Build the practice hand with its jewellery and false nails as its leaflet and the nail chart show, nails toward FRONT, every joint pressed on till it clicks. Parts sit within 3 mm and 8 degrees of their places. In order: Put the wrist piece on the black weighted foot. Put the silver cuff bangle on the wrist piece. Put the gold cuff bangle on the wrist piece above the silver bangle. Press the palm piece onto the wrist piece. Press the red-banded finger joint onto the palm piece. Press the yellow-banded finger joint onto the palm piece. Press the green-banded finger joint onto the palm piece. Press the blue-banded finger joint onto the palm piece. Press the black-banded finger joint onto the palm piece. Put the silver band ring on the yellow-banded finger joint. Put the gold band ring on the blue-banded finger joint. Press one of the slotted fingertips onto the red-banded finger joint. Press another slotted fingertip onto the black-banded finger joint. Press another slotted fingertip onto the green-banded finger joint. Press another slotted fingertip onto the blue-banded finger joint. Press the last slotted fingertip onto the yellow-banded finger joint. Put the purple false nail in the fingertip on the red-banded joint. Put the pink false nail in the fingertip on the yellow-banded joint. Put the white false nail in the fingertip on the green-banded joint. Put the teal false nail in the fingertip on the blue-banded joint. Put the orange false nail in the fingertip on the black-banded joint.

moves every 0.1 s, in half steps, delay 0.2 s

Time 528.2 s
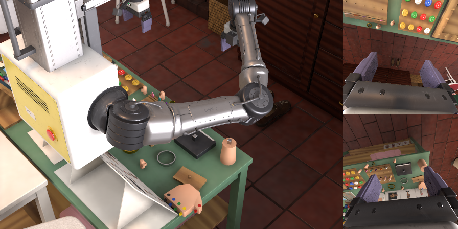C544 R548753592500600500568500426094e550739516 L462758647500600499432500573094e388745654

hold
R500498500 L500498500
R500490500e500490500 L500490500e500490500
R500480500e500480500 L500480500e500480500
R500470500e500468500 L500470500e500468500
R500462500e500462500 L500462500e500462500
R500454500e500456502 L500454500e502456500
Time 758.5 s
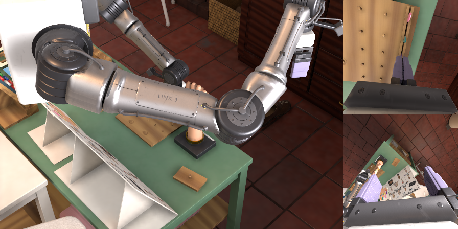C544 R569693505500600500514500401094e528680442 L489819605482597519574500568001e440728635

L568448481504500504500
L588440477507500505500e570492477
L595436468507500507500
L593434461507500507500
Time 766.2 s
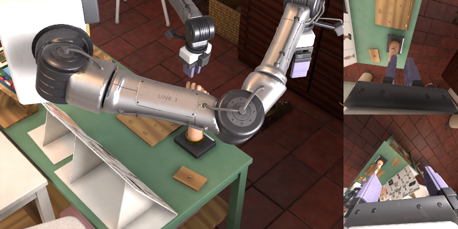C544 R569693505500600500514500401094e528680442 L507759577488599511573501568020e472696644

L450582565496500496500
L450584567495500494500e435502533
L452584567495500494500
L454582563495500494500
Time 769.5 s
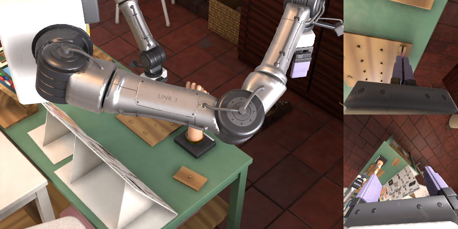C544 R569693505500600500514500401094e528680442 L476822620499600500574501567001e442708651

hold
L500486500
L500470498
L509456489502500500500
L520446476502500502500
L534432456504500504500
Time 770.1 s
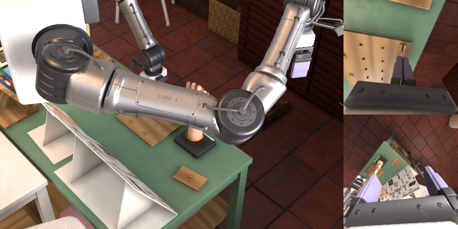C544 R569693505500600500514500401094e528680442 L476818619499600500574501567001e441705653

L544422441505500506500
L552416433505500506500e542484496
L554414432507500505500
L552412435507500505500
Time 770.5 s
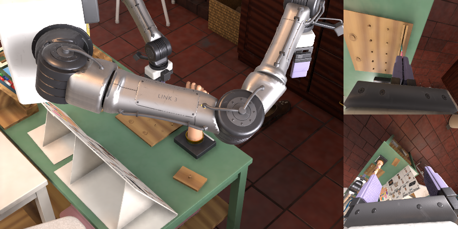C544 R569693505500600500514500401094e528680442 L484803609497600503574501568001e446701654

L552412433507500505500
L553412430507500505500
L555414430505498506500
L554414432505500508500e573486467
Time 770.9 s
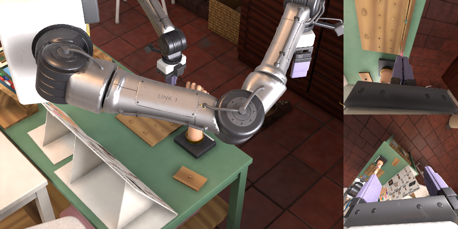C544 R569693505500600500514500401094e528680442 L495784595493599508574500568001e457700651

L552414433507500507500
L555420430507500505500
L557428426507500505500
L564440419507500507500
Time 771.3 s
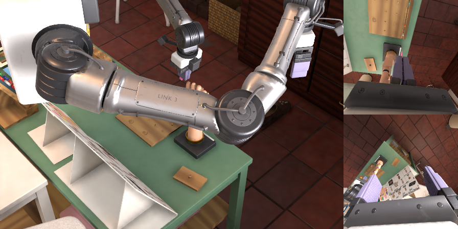C544 R569693505500600500514500401094e528680442 L506766581489599512573500568001e473697642

L566454415507500507500
L562478417507500505500
L549500431507500505500
L528516455
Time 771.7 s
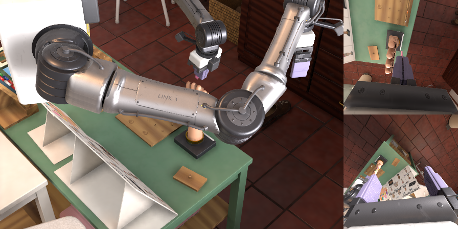C544 R570693505500600500514500401094e528680442 L520754564484597517574501568001e490697626

L508522479
L498518496
hold
hold
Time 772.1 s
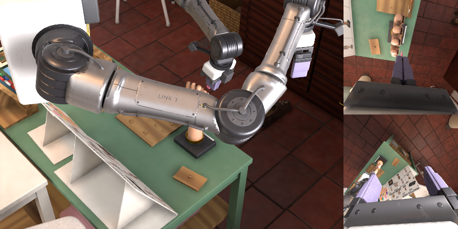C544 R569693505500600500514500401094e528680442 L525758556482596519573500568001e494699618

hold
hold
L498502498500498500500
L496504496500496500500
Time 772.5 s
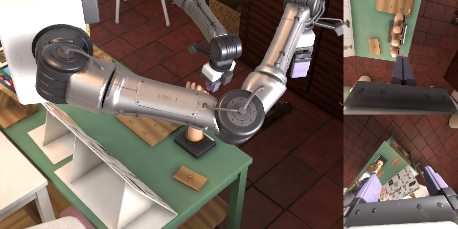C544 R569693505500600500514500401094e528680442 L525758556482597519573500568001e494699618

L496504496500496500500
L498504496
Le504496498
L500504500
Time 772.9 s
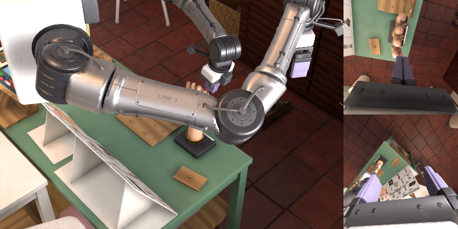C544 R569693505500600500514500401094e528680442 L524759555482597518572500570001e494700618

hold
L498504500
L500500500
hold
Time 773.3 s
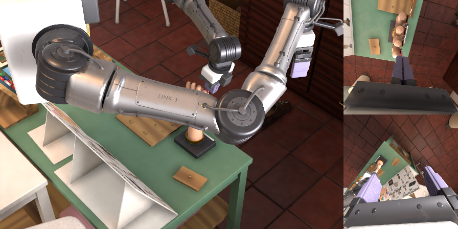C544 R569693505500600500514500401094e528680442 L524759555482597519572500569001e494699618

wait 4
L498500498
L496500498
L496500496
hold
L498500498
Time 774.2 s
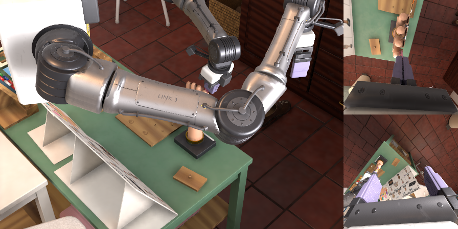C544 R569693505500600500514500401094e528680442 L524759555482597518572500569001e494699618

L500502498
hold
L504504498
hold
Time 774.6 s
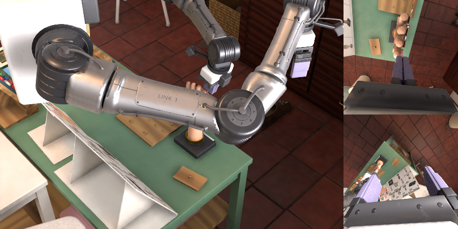C544 R569693505500600500514500401094e528680442 L524759555482597518572500569001e494700618

L502502500495500494500
L500502502489500489500
L496504504484502485500
L496504504482502484500
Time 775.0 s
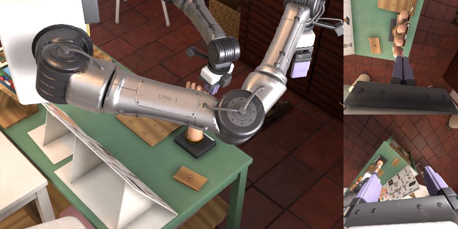C544 R569693505500600500514500401094e528680442 L524760555485598515572500569001e493700619

L496502502482502484500
L498502502484502485500
L498502502489500491500
L498502502493500495500
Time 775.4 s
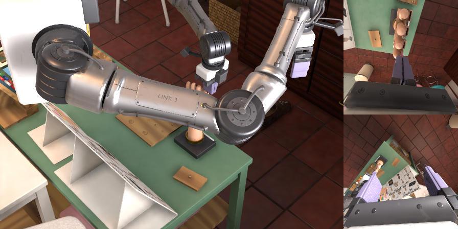C544 R569693505500600500514500401094e528680442 L523760555497600503573500568001e487701626

hold
hold
hold
L500500500500500500514
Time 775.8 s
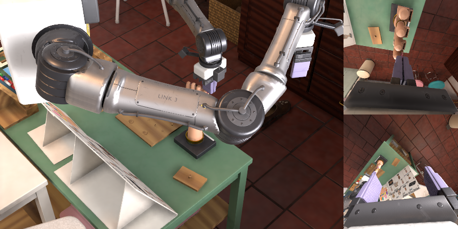C544 R569693505500600500514500401094e528680442 L523760555500600500573500568001e486701628

L500500500500500500509
hold
hold
hold
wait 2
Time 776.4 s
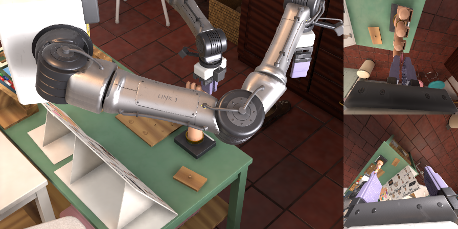C544 R569693505500600500514500401094e528680442 L523760555500600500573500568010e486701628

hold
L498480502500506500510
L497462506500514500500
L494464517500534500500
L486484523500554500500
L480494526500564500500
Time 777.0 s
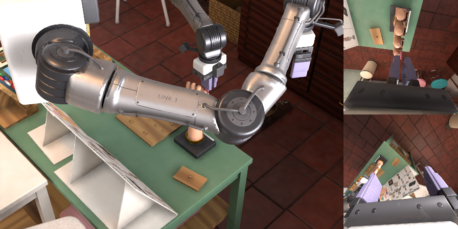C544 R570693505500600500514500401094e528680442 L522755557500600500581500559011e486698630

L483498528498566500500
L483500530498568500500
L483502530500568500500e487474527
L483504528500566500500
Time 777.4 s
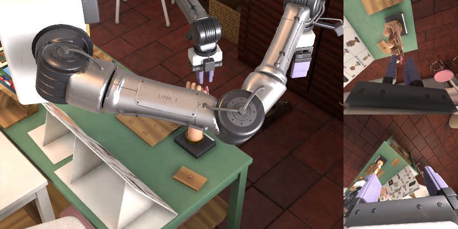C544 R569693505500600500514500401094e528680442 L518754563500600500599500514020e483694636

L483508528500566500500
L481512530500568500500
L483514530500568500500
L485514528500566500500
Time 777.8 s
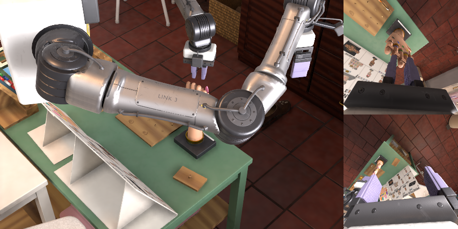C544 R569693505500600500514500401094e528680442 L514756569500600500594500465020e479689641

L483514528500566500500
L483518528500568500500
L483522530500568500500e487484515
L483528528500568500500
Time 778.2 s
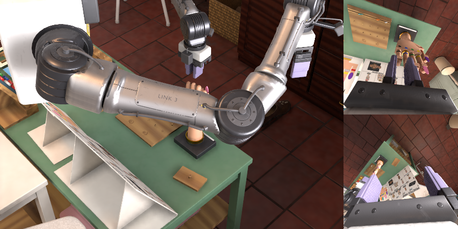C544 R569693505500600500514500401094e528680442 L510759575500600500566500425020e475687645

L483534528500566500500
L483542528500566500500
L483552528500568500500
L483564528500568500500
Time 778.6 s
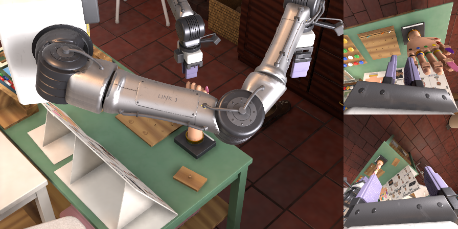C544 R569693505500600500514500401094e528680442 L506766581500600500522500403020e473686648

L483576528500566498500
L482592526500564498500
L482606526500562500500
L482614524500560500500
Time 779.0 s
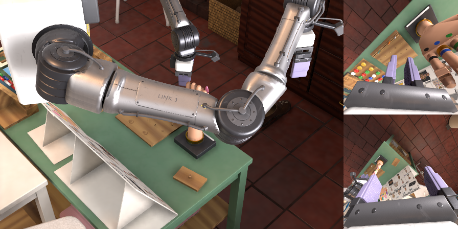C544 R569693505500600500514500401094e528680442 L503782588500600500474500403020e471690647

L484614522500558500500
L486606519500552498500e517542464
L488594517500544498500
L493570513500528500500
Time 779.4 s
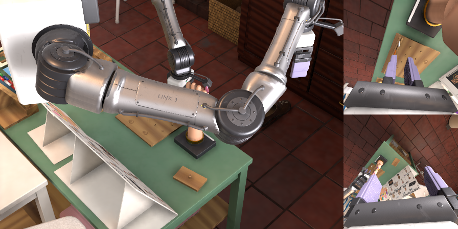C544 R569693505500600500514500401094e528680442 L500807592500600500437500423020e474700640

L496546504500512500500
L500522502
hold
hold
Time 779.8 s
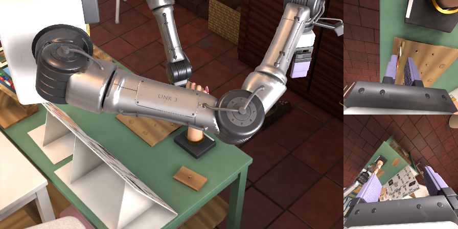C544 R569693505500600500514500401094e528680442 L499818594500600499427500432020e475705636

hold
L502512502
L503522506500502500500
L500524504
L500518502
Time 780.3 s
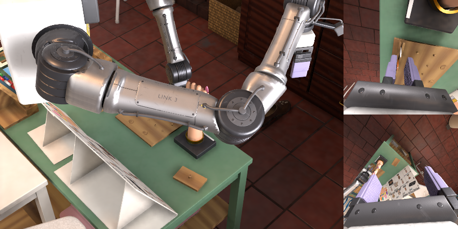C544 R569693505500600500514500401094e528680442 L499819595500600500427500432020e475706635

L500512500
hold
hold
L500500500500500500480
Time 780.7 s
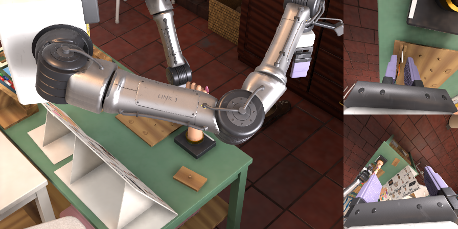C544 R569693505500600500514500401094e528680442 L499823595500600500426500432020e475708633

hold
hold
hold
hold
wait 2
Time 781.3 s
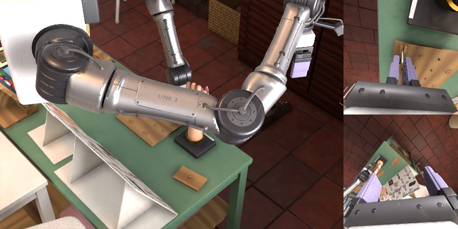C544 R569693505500600500514500401094e528680442 L499823595500600500426500432002e476708633

hold
hold
hold
L500486500
L502472500
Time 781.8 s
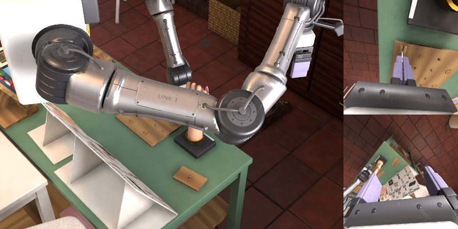C544 R569693505500600500514500401094e528680442 L499823595500600500426500432001e476708633

L504456496500500498500
L507442489
L512422481496500496500
L520406474493500495500
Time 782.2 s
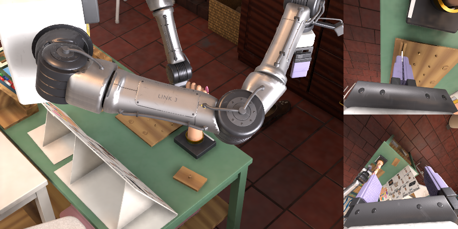C544 R569693505500600500514500401094e528680442 L499816594501600499426500432001e475703637

L521396470493500495500
L519394468495500494500
L519392468493500495500
L521390468493500495500
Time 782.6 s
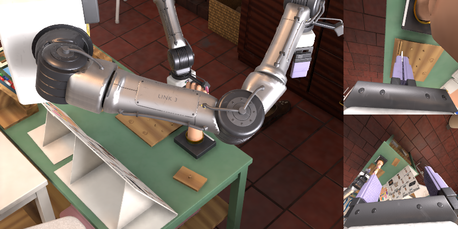C544 R569693505500600500514500401094e528680442 L503795589505600496426501432001e475691644

L521388470494500497500
L521390468493500495500
L526398457491498493500
L533410443489498491500
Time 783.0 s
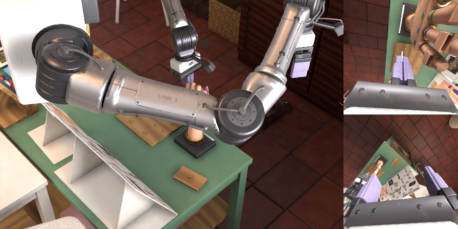C544 R569693505500600500514500401094e528680442 L507772582509599491426501432001e475680648

L538436434487500489500
L536462436489500489500
L520494458493500493500
L504514480496500498500
